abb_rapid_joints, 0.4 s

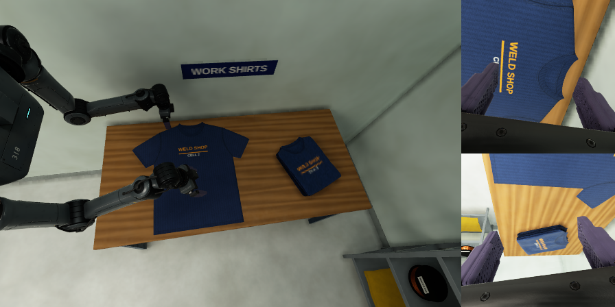R joints 13 -6 -8 104 -11 -91 1, 563 -122 419, 44 13 -89, -29 96 0, 94. L joints 0 1 9 97 6 -97 -15, 427 322 249, 0 0 -100, 0 100 0, 94. Torso joints 741. Base. Camera 586 -414 1271, 14 43 -89, 99 -15 8
T_ROB_R: MoveAbsJ [12.8,-6.4,-7.5,104.5,-10.6,-91.1,1.3], vmax, fine, tool0;
T_ROB_R: g_MoveTo 94.0;
T_ROB_L: MoveAbsJ [0.1,0.7,9.3,96.7,5.8,-96.9,-15.0], vmax, fine, tool0;
T_ROB_L: g_MoveTo 94.0;
Set_torso [741.4];
Set_base [0.0,0.0,0.0];

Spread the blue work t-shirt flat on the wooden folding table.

T_ROB_R: MoveAbsJ [11.5,-7.2,-5.8,104.5,-12.1,-90.6,-1.4], vmax, fine, tool0;
T_ROB_R: g_MoveTo 63.0;
T_ROB_L: MoveAbsJ [0.0,0.8,9.4,96.1,7.0,-96.2,-13.3], vmax, fine, tool0;
T_ROB_L: g_MoveTo 63.0;
